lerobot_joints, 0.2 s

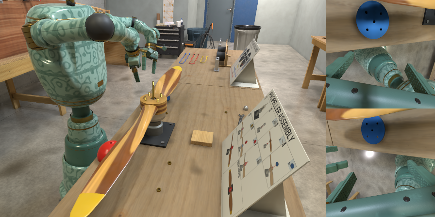R joints 104 17 -106 117 -107 57 72, 339 63 1069, 0 43 -90, 24 -88 -42, 110. L joints 70 77 -78 129 -107 75 14, 339 243 1027, 1 -43 -90, -22 -88 41, 110. Torso joints 407. Base. Camera 754 -1037 1433, -22 87 -44, 97 25 0
{"right_j1.pos": 104.4, "right_j2.pos": 16.9, "right_j3.pos": -105.8, "right_j4.pos": 117.0, "right_j5.pos": -107.2, "right_j6.pos": 57.5, "right_j7.pos": 71.7, "right_grip.pos": 100, "left_j1.pos": 69.5, "left_j2.pos": 77.0, "left_j3.pos": -78.1, "left_j4.pos": 129.0, "left_j5.pos": -106.8, "left_j6.pos": 75.5, "left_j7.pos": 13.9, "left_grip.pos": 100, "t1.pos": 406.7, "forward.pos": 0.0, "left.pos": 0.0, "turn_left.pos": 0.0}

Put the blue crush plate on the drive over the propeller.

{"right_j1.pos": 99.8, "right_j2.pos": 12.0, "right_j3.pos": -106.2, "right_j4.pos": 112.7, "right_j5.pos": -112.5, "right_j6.pos": 61.3, "right_j7.pos": 96.8, "right_grip.pos": 100, "left_j1.pos": 66.7, "left_j2.pos": 75.8, "left_j3.pos": -78.7, "left_j4.pos": 128.5, "left_j5.pos": -112.4, "left_j6.pos": 76.2, "left_j7.pos": 39.8, "left_grip.pos": 100, "t1.pos": 407.4, "forward.pos": 0.0, "left.pos": 0.0, "turn_left.pos": 0.0}
